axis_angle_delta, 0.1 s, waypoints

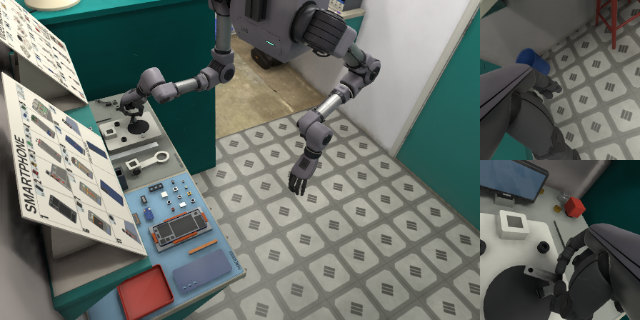R 420 -360 910, 2 -2 -100, 55 -84 3, 2, tips 15 34 108, 22 56 109, 5 45 62, -12 43 56, -28 40 51. L 82 305 826, -33 10 -94, -94 8 34, 96, tips 15 12 123, 26 -105 124, 5 -106 125, -16 -106 122, -40 -102 103. Base. Camera 900 721 1857, -50 -46 -73, -72 69 5

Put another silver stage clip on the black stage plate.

right position: 0.1 1.2 0.2; rotation: 0.15 0.04 0.99 5.2; gripper: 0.0; thumb: 0.2 0.8 -0.3; index: -0.1 -0.8 -0.4; middle: 0.0 0.0 0.0; ring: 0.0 0.0 0.0; little: 0.1 -0.2 0.1
left position: 0.0 0.0 0.0
base: 0.0 0.0 0.0
